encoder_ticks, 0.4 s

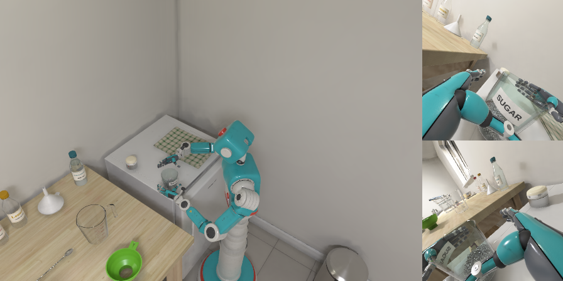R joints -7 51 12 90 133 -48 -1, 343 -250 85, 21 96 -17, 98 -21 -2, 63, tips 10 -24 70, 14 87 70, 2 88 71, -8 88 68, -20 82 55. L joints 37 11 -65 86 -29 -5 151, 348 -148 70, -6 -100 -3, -100 6 0, 63, tips 10 25 70, 14 -88 71, 3 -88 70, -8 -88 68, -20 -82 56. Torso joints 357. Camera 400 939 1322, -17 -73 -66, -98 18 5
1970,2630,2183,3071,3561,1501,2038,63,10,-24,70,14,87,70,2,88,71,-8,88,68,-20,82,55,2468,2174,1310,3026,1721,1995,3766,63,10,25,70,14,-88,71,3,-88,70,-8,-88,68,-20,-82,56,357

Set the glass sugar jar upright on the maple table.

1979,2596,2175,3047,3574,1452,1993,63,10,-24,70,14,87,71,2,88,71,-8,88,69,-21,83,54,2528,2191,1274,2979,1759,2076,3790,63,10,25,70,14,-89,69,3,-88,71,-8,-88,68,-20,-83,54,357
